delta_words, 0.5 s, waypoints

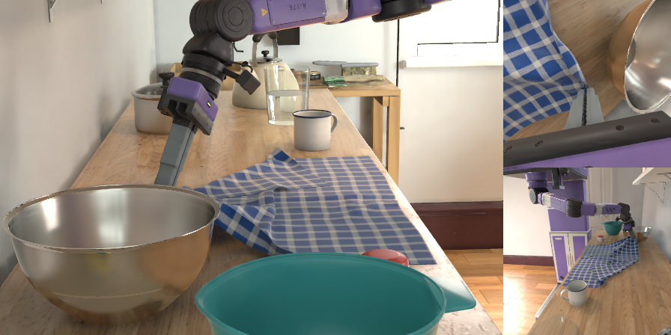R -130 316 1162, -32 86 -40, -18 -47 -86, 3. Camera 424, 0 25 97, 100 2 0

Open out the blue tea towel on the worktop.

R left 41 down 67 near 29 tipaway 1 ccw 10 tipleft 8 open 3
